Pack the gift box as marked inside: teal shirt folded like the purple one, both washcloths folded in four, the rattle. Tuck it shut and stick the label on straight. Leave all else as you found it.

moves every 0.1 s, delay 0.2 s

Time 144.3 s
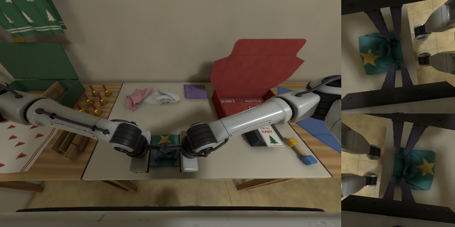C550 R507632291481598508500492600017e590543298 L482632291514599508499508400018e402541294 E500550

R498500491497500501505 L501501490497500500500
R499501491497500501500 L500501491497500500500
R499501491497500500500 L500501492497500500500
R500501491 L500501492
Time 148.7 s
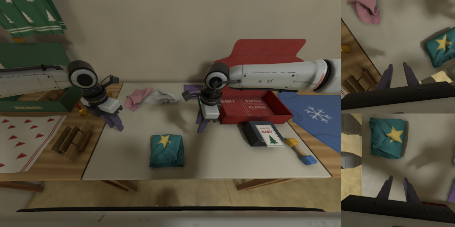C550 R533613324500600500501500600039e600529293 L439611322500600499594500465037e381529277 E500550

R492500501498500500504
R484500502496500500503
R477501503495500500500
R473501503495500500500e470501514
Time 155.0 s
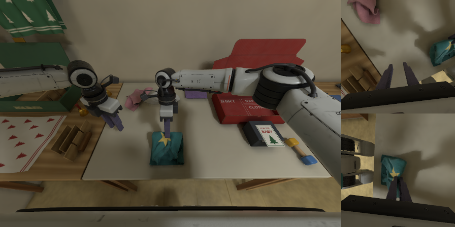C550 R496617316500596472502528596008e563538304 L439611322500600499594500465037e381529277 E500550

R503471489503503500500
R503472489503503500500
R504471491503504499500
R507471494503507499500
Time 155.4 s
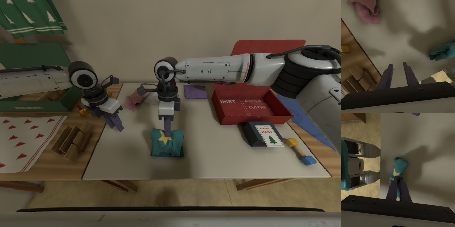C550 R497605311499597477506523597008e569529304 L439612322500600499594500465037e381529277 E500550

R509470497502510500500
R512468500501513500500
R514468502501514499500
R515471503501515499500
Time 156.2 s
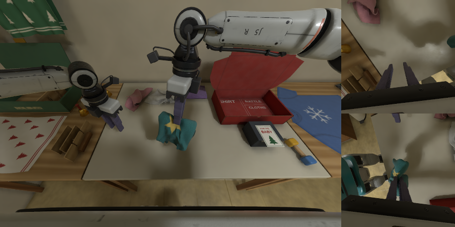C550 R508581311493599485542517589008e584514297 L439611322500600499594500465037e381529277 E500550

R515495506499515501500
R515496506500515501500
R516496506500516501500
R516495508499516501500 L500500500
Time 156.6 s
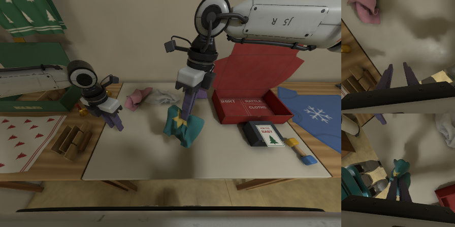C550 R515578313488598486561518577008e592513294 L439611322500600500594500465037e381529277 E500550

R516495509499515501500
R516496509500515500500
R516496509500516500500
R517497510499516501500
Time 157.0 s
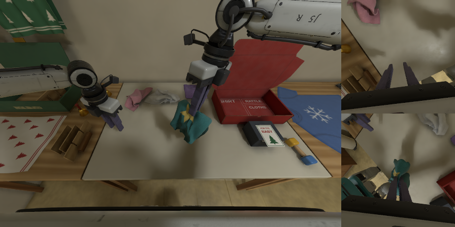C550 R522576317484598489577520560008e600513290 L439611322500600499594500465037e381529277 E500550

R518497511499516501500
R517498511500516501500
R516498510500515501500
R517498510500515501500
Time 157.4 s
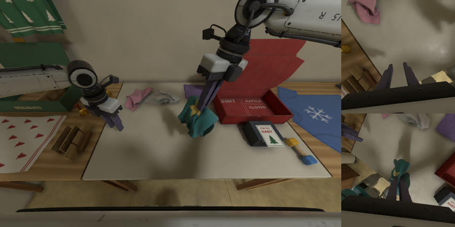C550 R529575321480598492589522539008e606514286 L439611322500600499594500465037e381529277 E500550

R517497511500516500500
R517498511499516500500e509497491
R517498511499515501500
R518498511500515501500
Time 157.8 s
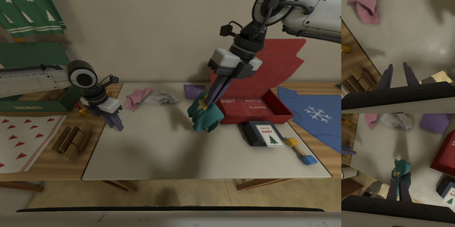C550 R537574326477597497596523517008e611514282 L439611322500600500594500465037e381529277 E500550

R519499512500516501500
R518499512500516501500
R518499512500516501500
R519500512501515501500
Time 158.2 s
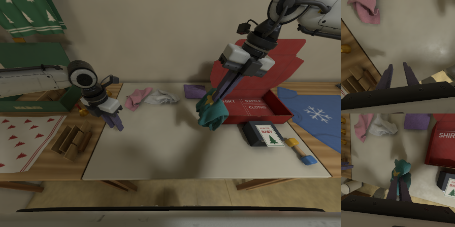C550 R545574331475597502597525494008e615514277 L439611322500600500594500465037e381529277 E500550

R520501512501515502500
R520501512501516502500
R520501513502516502500
R520500513502515501500
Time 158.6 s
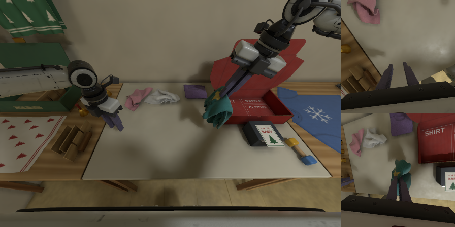C550 R553574336474596509592528472008e619516273 L439611322500600500594500465037e381529277 E500550

R520500513502515501500
R521499513502516502500
R522499513501516502500
R522499513501515502500e505499492
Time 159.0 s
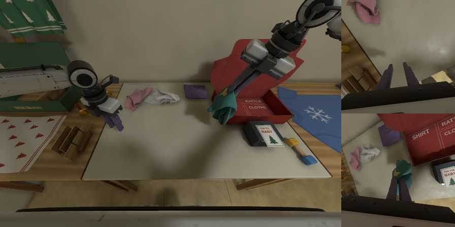C550 R562574342475595518582531453008e623518269 L439611322500600500594500465037e381529277 E500550

R521500514502515501500
R521499514502516501500
R521500513502516502500
R521500514502516502500
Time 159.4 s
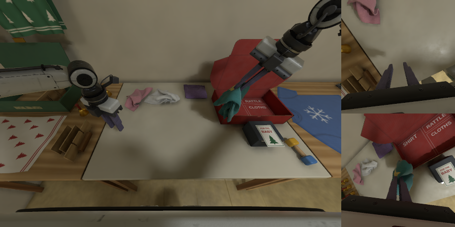C550 R572574348477594526568534435008e625518266 L439611322500600500594500465037e381529277 E500550

R521500515501515502500
R520500516501515501500
R520501516502516501500
R519500517502516502500
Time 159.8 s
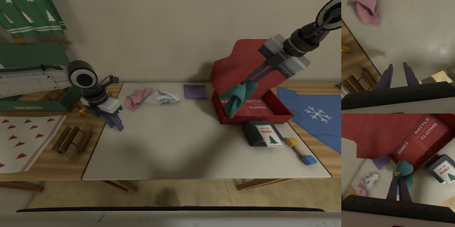C550 R581574355481593532551537422008e626519265 L439611322500600500594500465037e381529277 E500550

R519499517502516502500
R517499517502515501500
R517500518503515500500
R516501519503516500500
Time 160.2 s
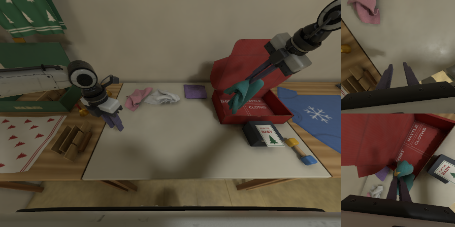C550 R589574362487591539530541414008e625519266 L439611322500600500594500465037e381529277 E500550

R515502518503515501500
R514502518504514501500e495496506
R512501516503513500500
R508499512502510500500
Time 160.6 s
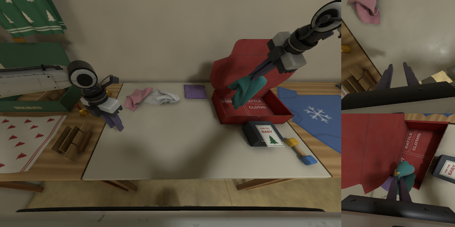C550 R596575370496589544510545411008e623518269 L439611322500600500594500465037e381529277 E500550

R506500508502507500500
hold
R501500501
hold
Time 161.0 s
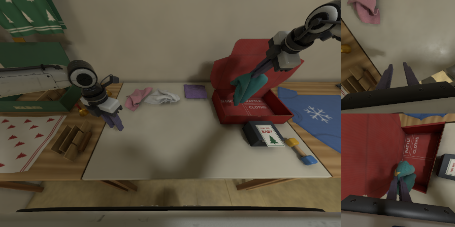C550 R598575374501588547500547412008e621517271 L439611322500600500594500465037e381529277 E500550

hold
hold
hold
hold
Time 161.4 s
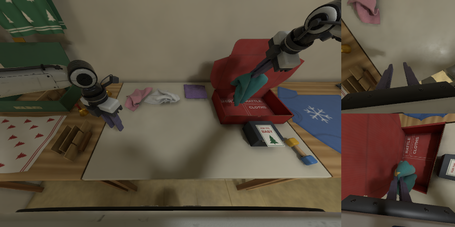C550 R598575374501588547500547412008e622517271 L439611322500600500594500465037e381529277 E500550

hold
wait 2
R500500501
R500502505
R499506509
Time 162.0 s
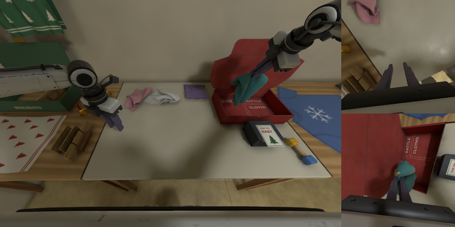C550 R598575374501588547500547412008e621517271 L439611322500600500594500465037e381529277 E500550

R499510512501501501500
R500512514
R501513515
R500515514502500500500
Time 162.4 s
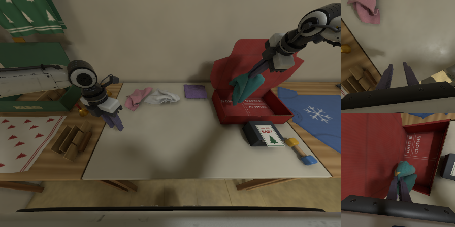C550 R598579379500588548499548412008e619519275 L439611322500600500594500465037e381529277 E500550

R500515512
R501515511502501501500
R500516510502501501500
R500517508502500500500
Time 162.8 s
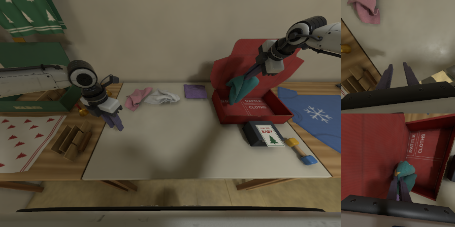C550 R598586385500587549499549413008e616522279 L439611322500600500594500465037e381529277 E500550

R501517508502500500500
R500518506502500500500
R500518504
R500518501
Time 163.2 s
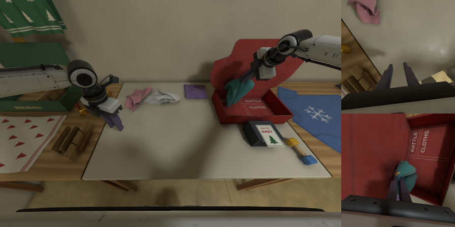C550 R599593388500586551499551414008e615526281 L439611322500600500594500465037e381529277 E500550

R500517497
R499517493
R499517489499501500500
R500517487
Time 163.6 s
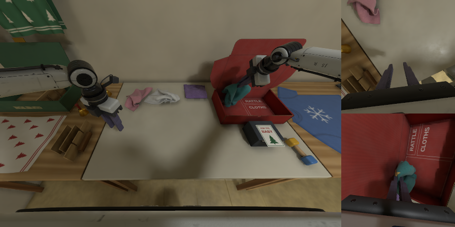C550 R598601387500586552499552414008e616529281 L439611322500600500594500465037e381529277 E500550

R500516487498500500500
R499517487e503501498
R499518487497500501500
R500517488496500501500
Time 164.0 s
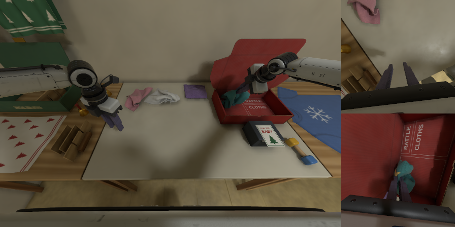C550 R598609381500587550499550413008e618530279 L439611322500600500594500465037e381529277 E500550

R500516487496500500500
R500516486496500500500
R500516486496501500500
R500516487496501500500
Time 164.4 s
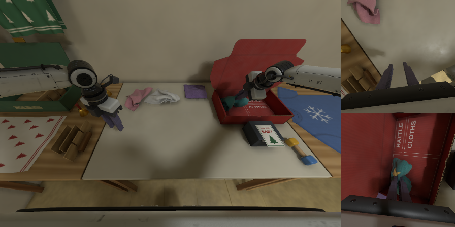C550 R598616376500590545499545410008e619531278 L439611322500600500594500465037e381529277 E500550

R500516486495500500500
R501516485493500500500
R501516485493500500500
R500515485493500501500
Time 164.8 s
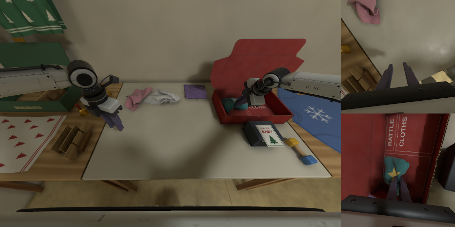C550 R598623369500593537499537407008e619533278 L439611322500600500594500465037e381529277 E500550

R499514485493500501500
R499512488494500500500
R499510491495500500500
R499507493496500500500
